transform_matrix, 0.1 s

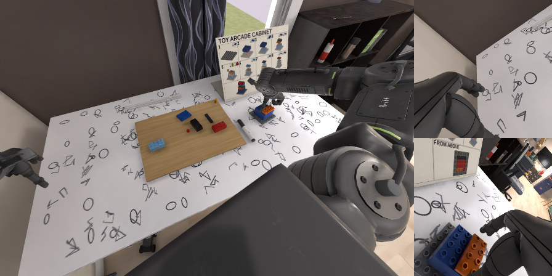R 404 -577 783, -2 0 -100, 1 -100 0, 75, tips 12 -5 104, 20 80 107, 6 84 105, -8 34 55, -18 33 50. L 490 241 903, 0 0 -100, -99 -17 0, 81, tips 12 8 104, 20 -86 105, 5 -87 105, -9 -34 55, -18 -33 50. Base. Head -33 55. Camera 113 -41 1282, 48 -32 -82, -55 -84 0
right matrix: 1.000 0.010 -0.020 0.404 0.010 -1.000 -0.004 -0.577 -0.020 0.004 -1.000 0.783; gripper: 0.075; thumb: 0.012 -0.005 0.104; index: 0.020 0.080 0.107; middle: 0.006 0.084 0.105; ring: -0.008 0.034 0.055; little: -0.018 0.033 0.050
left matrix: 0.172 -0.985 -0.002 0.490 -0.985 -0.172 0.004 0.241 -0.005 0.002 -1.000 0.903; gripper: 0.081; thumb: 0.012 0.008 0.104; index: 0.020 -0.086 0.105; middle: 0.005 -0.087 0.105; ring: -0.009 -0.034 0.055; little: -0.018 -0.033 0.050
base: 0.000 0.000 0.000
head: -0.580 0.953

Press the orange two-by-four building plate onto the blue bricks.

right matrix: 1.000 0.010 -0.021 0.404 0.010 -1.000 -0.004 -0.577 -0.021 0.004 -1.000 0.785; thumb: 0.013 -0.005 0.104; index: 0.020 0.084 0.105
left matrix: 0.172 -0.985 -0.002 0.490 -0.985 -0.172 0.003 0.240 -0.003 0.002 -1.000 0.903; thumb: 0.013 0.008 0.104; index: 0.020 -0.085 0.105
